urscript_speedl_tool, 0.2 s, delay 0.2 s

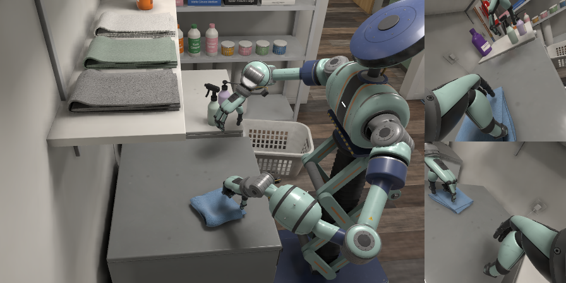R 95 886 1222, 0 100 0, -87 0 -49, 60, tips 15 9 124, 21 85 125, 4 84 125, -13 85 122. L 102 988 921, -8 99 11, 63 13 -76, 47, tips 15 -4 125, 15 -89 125, 6 -44 74, -10 -40 66. Camera 1036, 1 62 78, 100 -2 0

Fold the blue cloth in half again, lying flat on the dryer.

speedl(in_tool([0.000, 0.000, 0.000, 0.00, 0.00, 0.00]), a=5) # right
rq_move(93) # right
set_thumb([0.000, 0.000, 0.000]) # right
set_index([0.000, 0.000, 0.000]) # right
set_middle([0.000, 0.000, 0.000]) # right
set_ring([0.000, 0.000, 0.000]) # right
speedl(in_tool([0.003, 0.002, 0.042, 0.00, 0.00, 0.00]), a=5) # left
rq_move(129) # left
set_thumb([0.000, 0.000, 0.000]) # left
set_index([0.000, 0.000, 0.000]) # left
set_middle([0.000, 0.000, 0.000]) # left
set_ring([0.000, 0.000, 0.000]) # left
